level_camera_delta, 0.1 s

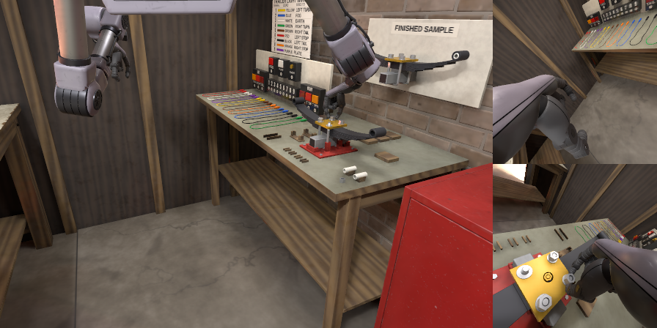R 340 368 1265, 1 100 -1, -74 1 67, 7, tips 15 31 124, 22 63 125, 5 44 74, -11 40 66, -27 38 59. L -449 210 1208, 0 100 0, 0 0 -100, 38, tips 15 -10 115, 24 -82 117, 5 -43 74, -11 -40 66, -27 -38 59. Base. Camera 1353, 0 41 91, 100 1 0

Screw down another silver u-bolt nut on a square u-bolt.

R498500499499489501496t501504499i500496499m500500500r500500500l500500500 L500500499500500500499t500500500i500500500m500500500r500500500l500500500 B500500500
